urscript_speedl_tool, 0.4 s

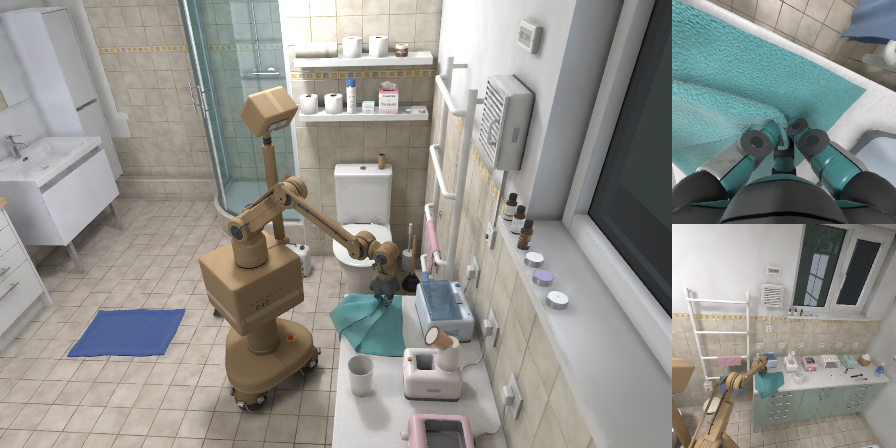R 141 1123 1219, -1 100 0, 98 1 -21, 2, tips 0 -9 119, 12 7 121, -10 6 120. Camera 1164, -2 54 84, 100 4 0

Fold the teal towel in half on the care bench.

speedl(in_tool([-0.096, -0.019, -0.158, -0.01, 0.01, -0.02]), a=5)
rq_move(237)
set_thumb([0.000, 0.000, 0.000])
set_index([0.000, 0.000, 0.000])
set_middle([0.000, 0.000, 0.000])
